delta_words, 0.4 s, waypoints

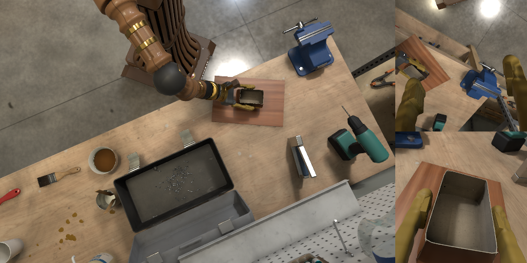R 209 1146 265, 92 39 -6, -7 0 -100, 72. L 182 785 560, 0 100 0, 36 0 93, 100. Camera 1208, 0 99 11, 100 0 0

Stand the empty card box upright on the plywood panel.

R left 1 down 4 away 1 tipright 2 close 9 L away 1 tipaway 0
